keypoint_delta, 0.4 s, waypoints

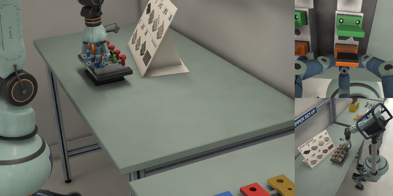R -223 623 1628, -1 100 0, -4 0 -100, 25, tips 0 -21 146, 17 11 146, -17 11 146. Base. Camera 724, -3 43 90, 100 6 0

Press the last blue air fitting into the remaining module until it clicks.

R495477498501501515500501486t500492500i510504501m492504500 B500500500
